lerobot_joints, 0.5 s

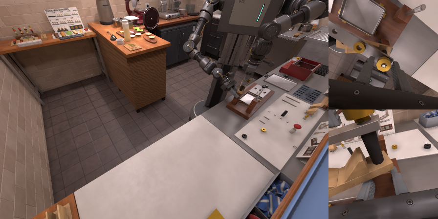R joints 40 16 -78 80 -7 -8 44, 549 99 977, 42 83 -37, 89 -45 0, 32. L joints 102 7 -123 89 -58 13 71, 546 98 1089, 0 0 -100, 98 -18 0, 37. Torso joints 935. Base. Camera 1437 -86 1580, -65 -27 -71, -39 92 0
{"right_j1.pos": 40.3, "right_j2.pos": 15.8, "right_j3.pos": -77.6, "right_j4.pos": 80.4, "right_j5.pos": -7.1, "right_j6.pos": -8.2, "right_j7.pos": 43.9, "right_grip.pos": 29, "left_j1.pos": 102.3, "left_j2.pos": 7.5, "left_j3.pos": -123.3, "left_j4.pos": 89.0, "left_j5.pos": -58.3, "left_j6.pos": 12.8, "left_j7.pos": 71.2, "left_grip.pos": 33, "t1.pos": 935.1, "forward.pos": 0.0, "left.pos": 0.0, "turn_left.pos": 0.0}

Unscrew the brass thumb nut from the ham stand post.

{"right_j1.pos": 40.2, "right_j2.pos": 15.9, "right_j3.pos": -77.6, "right_j4.pos": 80.6, "right_j5.pos": -7.1, "right_j6.pos": -8.2, "right_j7.pos": 44.0, "right_grip.pos": 20, "left_j1.pos": 104.5, "left_j2.pos": 5.9, "left_j3.pos": -127.5, "left_j4.pos": 89.5, "left_j5.pos": -54.3, "left_j6.pos": 14.9, "left_j7.pos": 3.1, "left_grip.pos": 33, "t1.pos": 935.3, "forward.pos": 0.0, "left.pos": 0.0, "turn_left.pos": 0.0}
